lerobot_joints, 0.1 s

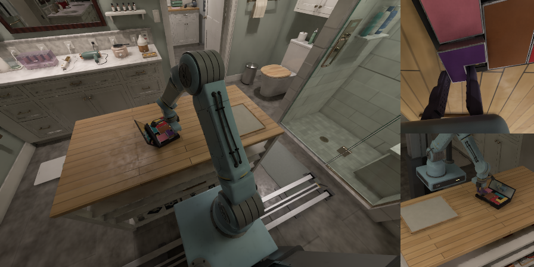R joints -3 36 12 106 -23 46 86, 547 106 50, 0 0 -100, 97 23 0, 25. Torso joints 510. Camera 11 155 633, 60 -24 -77, -38 -93 0
{"j1.pos": -3.3, "j2.pos": 35.9, "j3.pos": 12.3, "j4.pos": 105.9, "j5.pos": -22.8, "j6.pos": 45.9, "j7.pos": 86.4, "grip.pos": 35, "t1.pos": 510.2}

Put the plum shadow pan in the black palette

{"j1.pos": -3.8, "j2.pos": 36.3, "j3.pos": 12.1, "j4.pos": 105.9, "j5.pos": -22.8, "j6.pos": 45.3, "j7.pos": 86.9, "grip.pos": 1, "t1.pos": 510.2}
